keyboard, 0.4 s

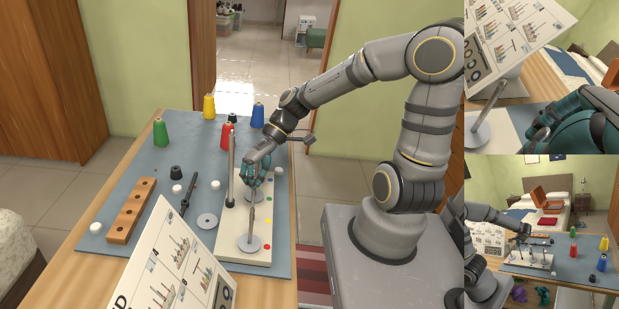R 69 499 563, -2 97 -23, -88 -12 -45, 1, tips 13 32 104, 19 46 106, 3 45 105. Base. Camera 662, 2 59 81, 100 -3 0

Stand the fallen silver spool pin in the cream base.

> f3 s1 x1 thumb -1 -1 0 index -1 -1 -1
